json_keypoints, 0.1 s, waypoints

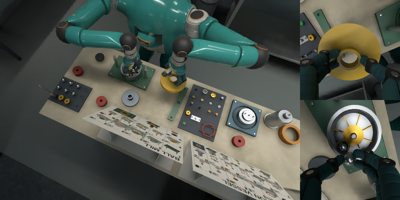R 357 2 98, 0 -1 -100, -92 39 0, 16, tips 0 -19 145, 12 14 146, -12 14 146. L 361 228 184, 0 0 -100, -50 -87 0, 36, tips 0 27 145, 12 -26 146, -12 -27 146. Base. Camera 756 271 917, -31 -13 -94, -39 92 0
{"right": {"points": [357.2, 2.5, 218.1, 374.0, -5.4, 98.1, 340.7, 8.8, 98.0], "thumb": [0.0, -19.3, 145.2], "index": [11.5, 14.3, 146.0], "middle": [-11.5, 13.6, 146.1]}, "left": {"points": [360.5, 227.5, 304.2, 346.8, 203.2, 184.1, 374.9, 252.2, 184.3], "thumb": [0.0, 27.0, 144.9], "index": [11.5, -26.4, 146.1], "middle": [-11.5, -26.6, 145.9]}, "base": [0.0, 0.0, 0.000]}

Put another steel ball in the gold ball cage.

{"right": {"points": [351.8, 6.6, 210.5, 361.8, 1.7, 90.6, 342.0, 9.9, 90.5], "thumb": [0.0, -7.3, 140.9], "index": [11.5, 5.1, 142.7], "middle": [-11.5, 4.3, 142.7]}, "left": {"points": [360.4, 227.4, 304.8, 350.3, 209.3, 184.8, 371.3, 246.0, 184.9], "thumb": [0.0, 3.5, 136.2], "index": [11.5, -7.6, 140.2], "middle": [-11.5, -6.9, 139.1]}, "base": [-0.1, -0.2, 0.000]}
